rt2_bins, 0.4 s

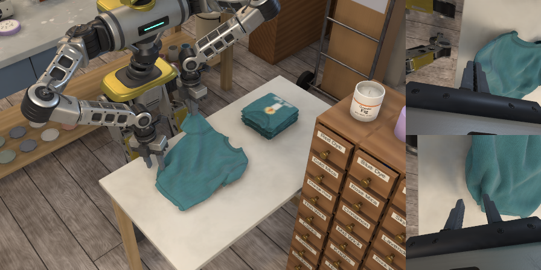R 342 -188 46, 13 7 -99, 84 52 15, 36. L 266 30 109, 5 0 -100, 100 1 5, 3. Base. Camera 1237 -656 1139, -58 43 -70, 62 79 -2

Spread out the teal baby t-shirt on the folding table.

0 127 129 110 129 127 129 180 128 128 128 128 128 128 255 128 128 128
